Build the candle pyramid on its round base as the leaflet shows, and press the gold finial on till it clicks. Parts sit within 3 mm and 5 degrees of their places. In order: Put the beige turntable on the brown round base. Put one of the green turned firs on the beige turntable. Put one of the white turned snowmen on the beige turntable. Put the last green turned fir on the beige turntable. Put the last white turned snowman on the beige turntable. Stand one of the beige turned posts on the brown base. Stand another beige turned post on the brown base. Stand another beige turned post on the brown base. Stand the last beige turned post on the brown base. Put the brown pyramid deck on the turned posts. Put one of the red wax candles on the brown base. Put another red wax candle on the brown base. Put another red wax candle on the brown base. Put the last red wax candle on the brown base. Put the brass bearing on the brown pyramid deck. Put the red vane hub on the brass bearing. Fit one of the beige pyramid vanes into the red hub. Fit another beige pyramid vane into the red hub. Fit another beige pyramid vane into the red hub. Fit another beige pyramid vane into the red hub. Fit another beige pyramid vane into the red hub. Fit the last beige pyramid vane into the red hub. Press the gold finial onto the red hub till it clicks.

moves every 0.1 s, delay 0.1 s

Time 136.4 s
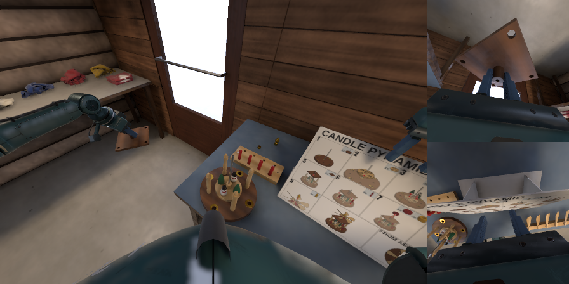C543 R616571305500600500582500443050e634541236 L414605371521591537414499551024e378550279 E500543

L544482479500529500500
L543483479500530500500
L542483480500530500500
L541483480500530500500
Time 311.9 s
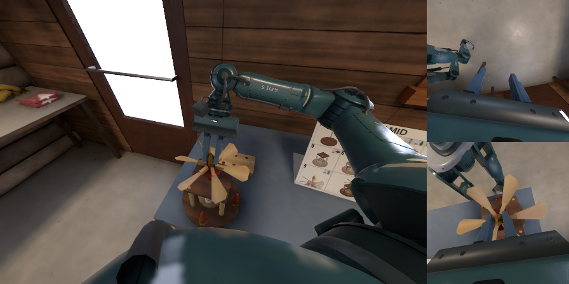C543 R496580314484587453404499529021e578548327 L363571261500600500427500568051e370540189 E480543

hold
R500499501500500500515
hold
R500499500
hold
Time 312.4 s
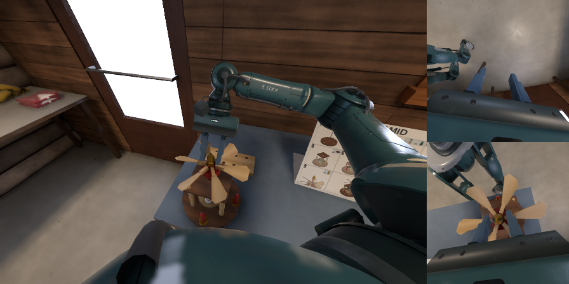C543 R496579314484587453404499529036e578547327 L363571261500600500427500568051e370540189 E480543

hold
hold
R501492504
R503483509
R504476513
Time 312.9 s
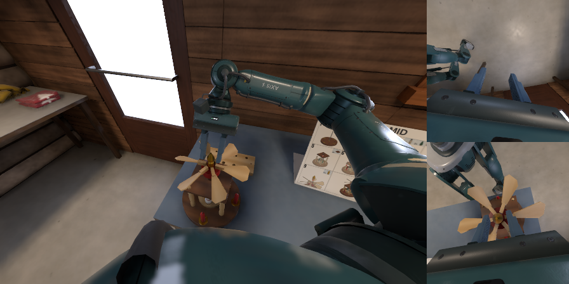C543 R497576315484587453404499529036e577546327 L363571261500600500427500568051e370540189 E480543

R507473515
R517473515
R529476514
R542484511
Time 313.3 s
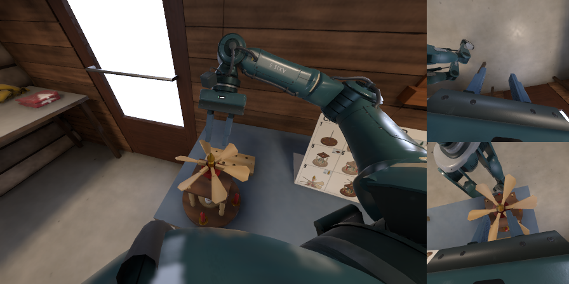C543 R504565322484587453404498529036e581542326 L363571261500600500427500568051e370540189 E480543

R551491507
R556496504e543498476
R556499502e541498472
R550500501e535499474
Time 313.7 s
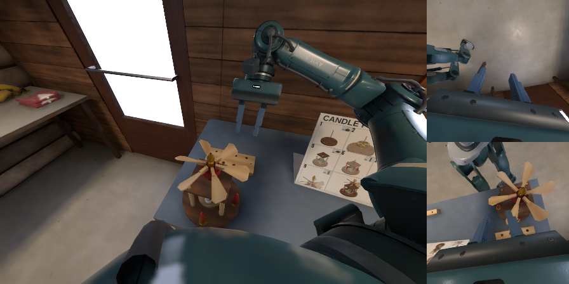C543 R526562324484587453404498529036e598541316 L363570261500600500427500568051e370540189 E480543

R543500501
R532500501500500499500
R522500501
R511500501
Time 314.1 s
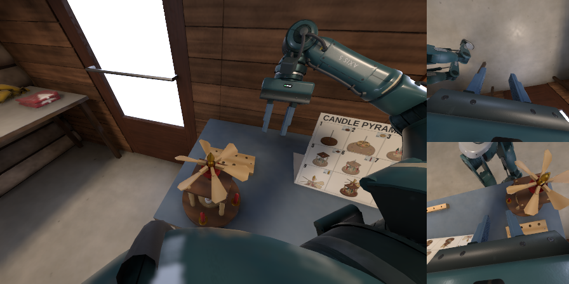C543 R541562324484587453404498530036e607541309 L363570261500600500427500568051e370540189 E480543

hold
hold
hold
hold
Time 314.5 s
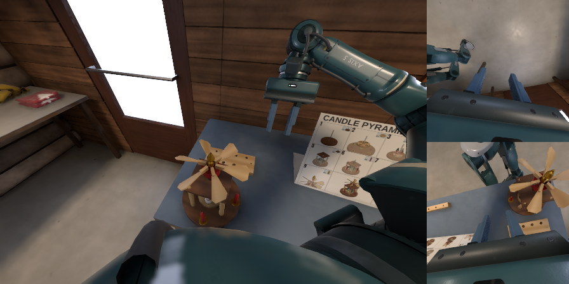C543 R542562324485587453404499529036e607541308 L363570261500600500427500568051e370540189 E480543

hold
hold
hold
hold
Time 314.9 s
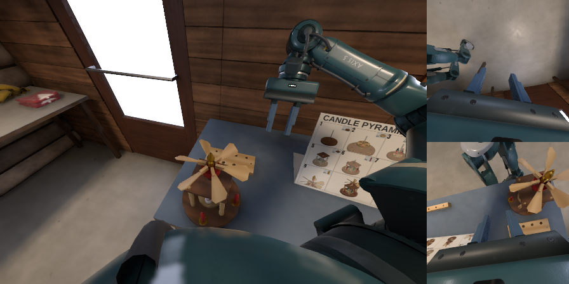C543 R541562324485587453404499529036e607541308 L363570261500600500427500568051e370540189 E480543

hold
hold
hold
hold
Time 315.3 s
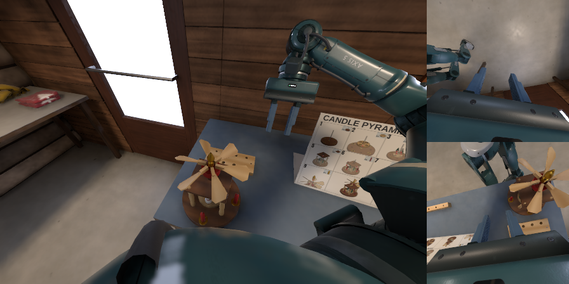C543 R541562324485587453404499529036e607541308 L363570261500600500427500568051e370540189 E480543

done
